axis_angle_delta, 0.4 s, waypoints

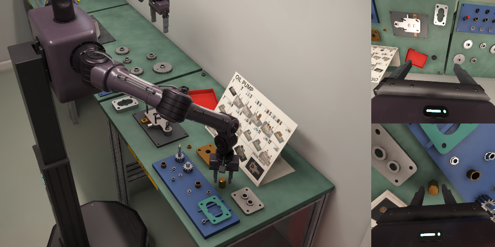R 443 -461 17, 0 1 -100, -83 56 0, 44. L 503 183 392, 0 0 -100, 0 100 0, 110. Base. Camera -247 -1406 1256, 37 68 -63, 87 -49 0

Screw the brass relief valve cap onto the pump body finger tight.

right position: 0.0 0.0 -1.0; rotation: 0.12 -0.91 -0.40 0.1
left position: 0.0 0.0 0.0; rotation: -0.81 -0.58 0.05 0.1
base: 0.0 0.0 0.0
